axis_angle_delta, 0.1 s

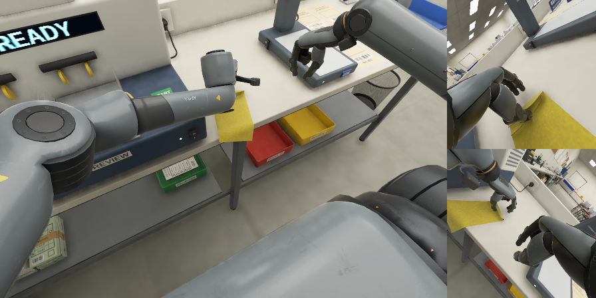R 468 -468 917, -1 0 -100, 97 26 -1, 4, tips 17 32 124, 25 61 125, 6 44 75, -13 40 67. L 604 -317 826, 17 -12 -98, -82 54 -21, 45, tips 17 -16 123, 26 -78 125, 6 -78 124, -13 -40 66. Head -28 56. Camera 113 -34 1303, 49 -26 -83, -47 -88 0

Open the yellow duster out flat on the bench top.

right position: 0.0 0.0 0.0; rotation: -0.03 1.00 -0.02 0.1; gripper: 0.4; thumb: 0.0 -0.1 0.0; index: 0.0 0.0 0.0; middle: 0.0 0.0 0.0; ring: 0.0 0.0 -0.1
left position: 0.0 0.0 0.0; rotation: 0.15 0.94 -0.32 0.1; thumb: 0.0 0.0 0.0; index: 0.0 0.0 0.0; ring: 0.0 -0.1 0.0
head: 0.1 0.0
